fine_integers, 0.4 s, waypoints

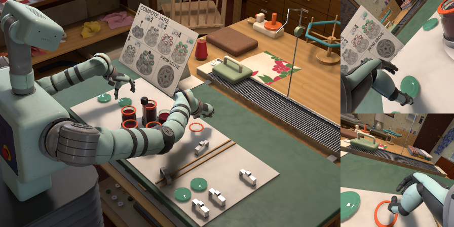R 697 -38 55, 17 39 -91, 91 -41 0, 8, tips 14 24 90, 15 52 91, 6 37 62. L 552 292 61, 0 0 -100, -100 0 0, 72, tips 13 3 104, 18 -82 105, 4 -82 105. Base. Camera -345 -1130 1195, 50 63 -60, 77 -63 -1
69749,-3837,5466,-24015,-15463,-5296,827,1441,2367,8988,1489,5220,9099,553,3689,6183,55150,29208,6090,-22239,22186,5,7236,1293,295,10426,1816,-8213,10499,364,-8190,10514,0,0,0

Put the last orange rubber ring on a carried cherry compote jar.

69856,-3964,5247,-24104,-15355,-5339,821,1419,2362,8966,1442,5313,9139,550,3698,6279,55151,29190,6094,-22236,22187,10,7199,1288,296,10424,1821,-8216,10497,361,-8211,10515,16,-20,4
